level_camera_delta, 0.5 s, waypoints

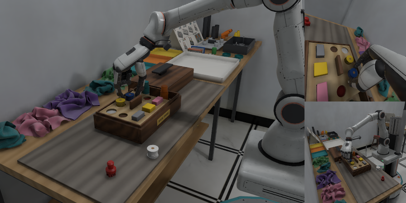R -86 440 964, 1 100 0, -95 1 -31, 24, tips 21 35 177, 22 98 178, 9 63 98, -14 57 90, -31 56 81. Camera 536, 0 44 90, 100 -1 0

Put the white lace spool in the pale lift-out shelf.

R500494500501501500499t500501500i500499500m500500506r500500503l501499504
